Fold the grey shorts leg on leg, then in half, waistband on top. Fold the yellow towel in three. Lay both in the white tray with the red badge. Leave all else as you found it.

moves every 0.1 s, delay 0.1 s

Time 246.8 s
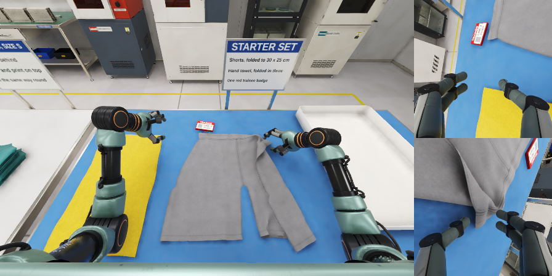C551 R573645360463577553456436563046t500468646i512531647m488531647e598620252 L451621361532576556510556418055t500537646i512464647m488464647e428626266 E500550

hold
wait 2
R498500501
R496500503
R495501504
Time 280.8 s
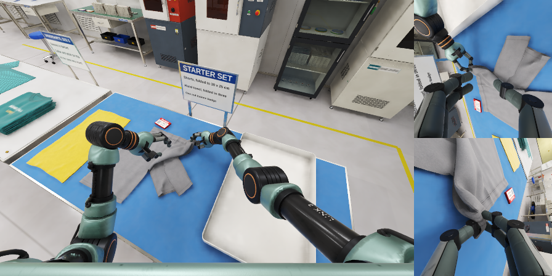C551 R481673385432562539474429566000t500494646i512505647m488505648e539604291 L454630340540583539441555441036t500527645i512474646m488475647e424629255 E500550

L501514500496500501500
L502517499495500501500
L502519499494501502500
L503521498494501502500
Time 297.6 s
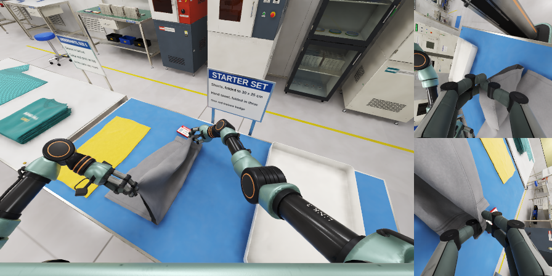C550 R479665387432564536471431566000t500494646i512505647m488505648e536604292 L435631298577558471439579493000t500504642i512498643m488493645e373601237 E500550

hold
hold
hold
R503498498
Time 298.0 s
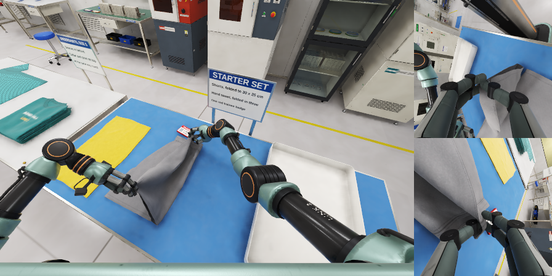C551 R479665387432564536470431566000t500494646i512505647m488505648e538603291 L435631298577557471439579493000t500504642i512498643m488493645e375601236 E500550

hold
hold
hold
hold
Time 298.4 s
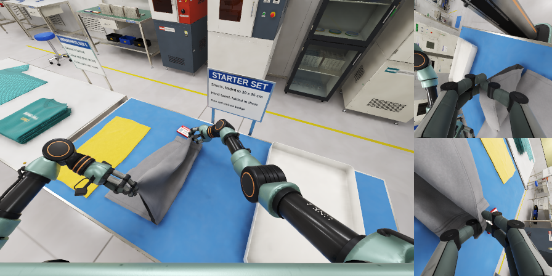C551 R479665387432564536470431566000t500494646i512505647m488505648e537603292 L435631298577557471439579493000t500504642i512498643m488493645e374601236 E500550

R501498498
R502498497
L503499498 B501501500
R503498497 L504499497 B501503500
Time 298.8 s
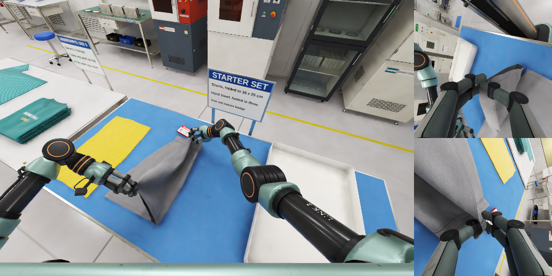C551 R479665387432564536470431566000t500494646i512505647m488505648e537604292 L435631298577557471439579493000t500504642i512498643m488493645e374601237 E500550

R504499497 L504499497 B502504500
R505499496 L504499496 B502505500
R506498495 L506499495 B503506499
R507499495 L507499495 B503506499
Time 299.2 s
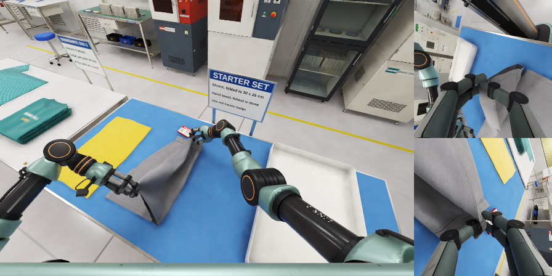C551 R480665386432564536470431566000t500494646i512505647m488505648e538606290 L437631297577557471439579493000t500504642i512498643m488493645e375601236 E500550

R508499494 L508499495 B504507499
R509498495 L509498494 B505509500
R509499494 L510498493 B505510500
R509499494 L510499493 B505510499
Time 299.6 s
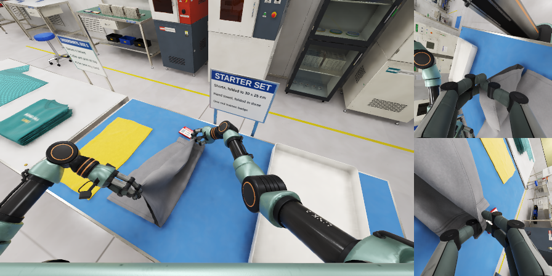C551 R483665384432564536471431566000t500494646i512505647m488505648e538610286 L440631295577557471439579493000t500504642i512498643m488493645e374602235 E500550

R510499492500499500500 L511499493 B506511499
R512498492 L512499492500499500500 B506512499
R513499493 L513499492 B506513499
R513498493 L513499492 B507513499
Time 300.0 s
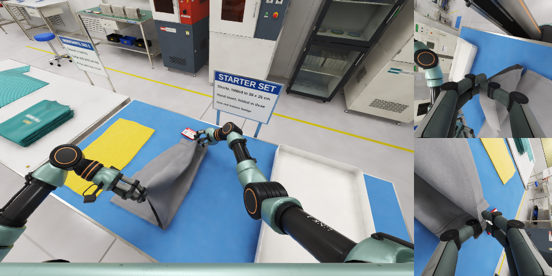C551 R488665381432564536470431566000t500494646i512505647m488505648e540614283 L445631292577557472439579493000t500504642i512498643m488493645e375603233 E500550

R513498491 L514498491 B507514499
R513499492 L514499491 B507514499
R514500491 L514499491 B508515499
R514499491 L515498491 B508515499
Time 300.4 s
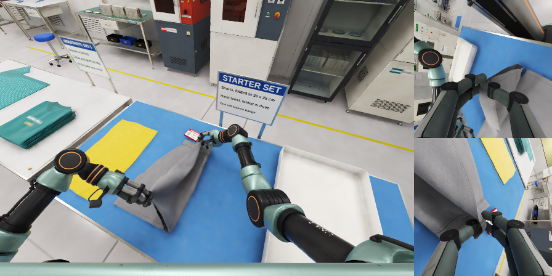C551 R493665378432564536470431566000t500494646i512505647m488505648e542618279 L450631289577557472439579493000t500504642i512498643m488493645e378606231 E500550

R514499492 L515499491 B507515499
R514498492 L515499490 B507515498
R515498491500499500500 L515499490500499500500 B508515498
R515499491 L515499491 B508515499
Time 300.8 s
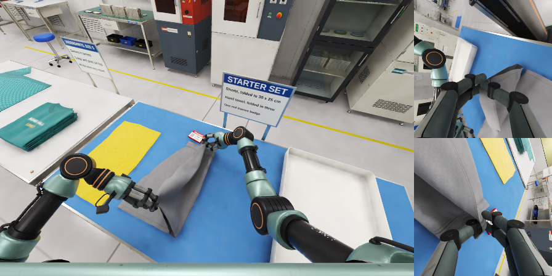C551 R499665375432564536470431566000t500494646i512505647m488505648e545621275 L457631285577557472439579493000t500504642i512498643m488493645e382611229 E500550

R514499492 L515499491 B508515499
R513499492 L514499491 B508514499
R513499492 L514499491 B507514499
R513499492 L514499491 B507514499
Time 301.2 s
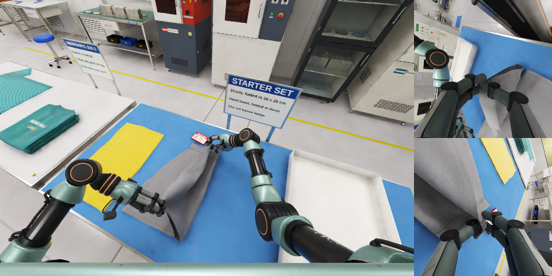C551 R505665372432564535469431566000t500494646i512505647m488505648e548623271 L463631282577557472439579492000t500504642i512498643m488493645e389616226 E500550

R514499491 L514498491 B507514499
R512499493 L512499492 B507513499
R512499493500499501500 L512499493 B506513499
R511499493 L512499494 B506512499
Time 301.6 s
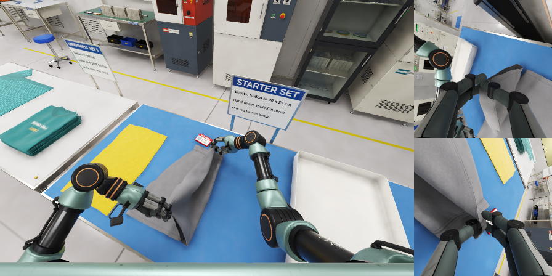C551 R510665369432564535469431566000t500494646i512505647m488505648e552625269 L468631279577557472439579492000t500504642i512498643m488493645e397622223 E500550

R511499493 L512499493 B506511499
R510499494 L510499493 B505510499
R509499495 L509499494500499500500 B504509499
R508499495 L509499494 B504508499
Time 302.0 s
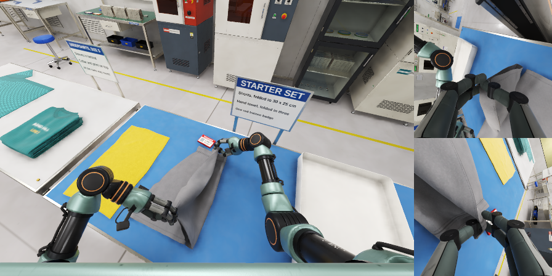C551 R514665366431564535469431566000t500494646i512505647m488505648e555626266 L472631276577557473439579492000t500504642i512498643m488493645e406626221 E500550

R507498495 L507499495 B504507500
R506499496 L507499496 B504507500
R505500497 L506499496 B503506500
R504499497 L504499497 B502505499
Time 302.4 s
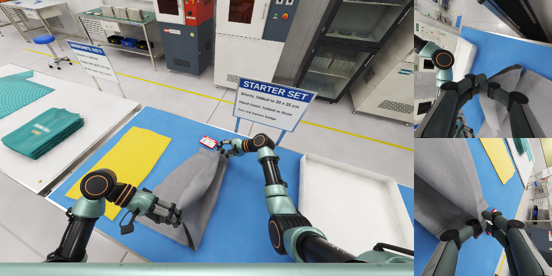C551 R517665365431564535469431566000t500494646i512505647m488505648e557627265 L475631275578557473439579491000t500504642i512498643m488493645e412628219 E500550

R504498497 L503499497 B501503499
R503499497 B501502500
L502499498
hold
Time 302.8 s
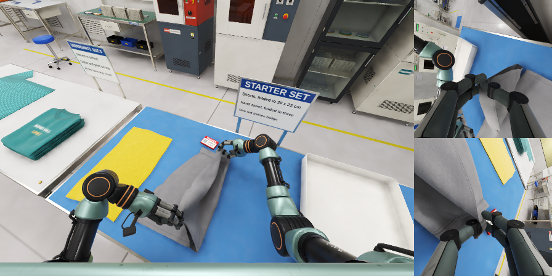C551 R518665364431564534469431566000t500494646i512505647m488505648e558627264 L476631274578557473439579491000t500504642i512498643m488493645e414628219 E500550

hold
hold
hold
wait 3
R500497500500499499500 L499498498501501500500
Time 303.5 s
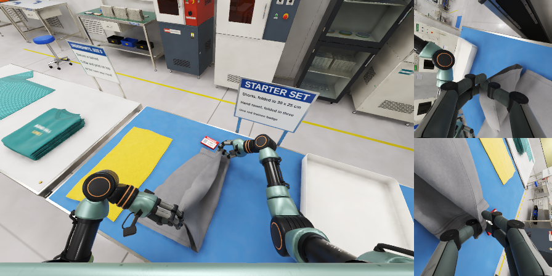C551 R518665364431564534469431566000t500494646i512505647m488505648e558627264 L477631274578557473439579491000t500504642i512498643m488493645e415628218 E500550

R500495500500499498500 L498497498502501501500
R500494501500499497500 L497496498502501501500
R500494501499499497500 L497497498502502501500
R500494501499498497500 L496497497503502501500
